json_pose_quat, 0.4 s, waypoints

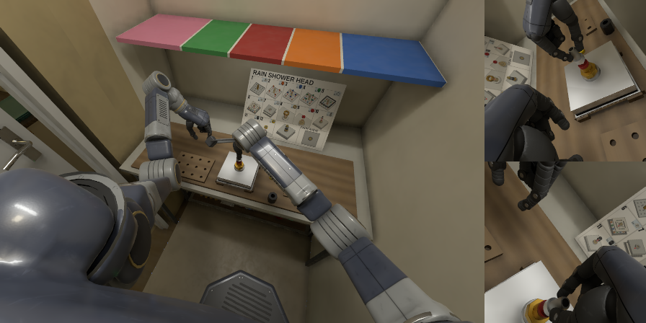R 515 218 143, 0 1 -100, 87 50 0, 4, tips 16 33 125, 16 59 126, 7 44 67, -10 42 60, -21 40 55. L 528 385 155, 0 0 -100, -31 95 0, 20, tips 15 -22 124, 15 -72 125, 6 -43 74, -10 -40 66, -21 -39 60. Camera 103 31 690, 56 23 -80, 39 -92 0
{"right": {"position": [0.515, 0.218, 0.143], "rotation": [0.002, -0.502, -0.865, -0.002], "gripper": 0.004, "thumb": [0.016, 0.033, 0.125], "index": [0.016, 0.059, 0.126], "middle": [0.007, 0.044, 0.067], "ring": [-0.010, 0.042, 0.060], "little": [-0.021, 0.040, 0.055]}, "left": {"position": [0.528, 0.385, 0.155], "rotation": [0.001, 0.156, -0.988, 0.002], "gripper": 0.020, "thumb": [0.015, -0.022, 0.124], "index": [0.015, -0.072, 0.125], "middle": [0.006, -0.043, 0.074], "ring": [-0.010, -0.040, 0.066], "little": [-0.021, -0.039, 0.060]}}

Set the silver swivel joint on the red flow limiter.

{"right": {"position": [0.516, 0.218, 0.140], "gripper": 0.000, "thumb": [0.017, 0.039, 0.124], "index": [0.017, 0.052, 0.124], "middle": [0.007, 0.044, 0.068]}, "left": {"index": [0.015, -0.071, 0.125], "ring": [-0.010, -0.040, 0.067], "little": [-0.021, -0.039, 0.059]}}
